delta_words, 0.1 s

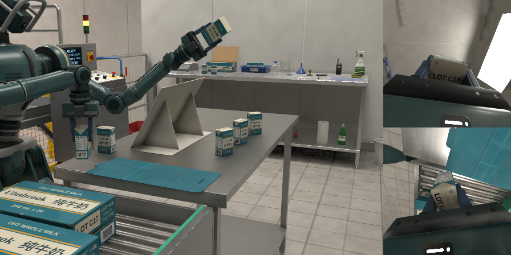R -361 340 1308, 0 100 0, 100 0 8, 40. L 87 2 1615, 80 -54 -26, -53 -84 11, 63. Base. Camera 471, 0 23 97, 100 0 0

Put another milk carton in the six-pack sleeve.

R up 1 close 4 L left 5 down 2 near 6 tipaway 2 cw 1 close 4 B500500500
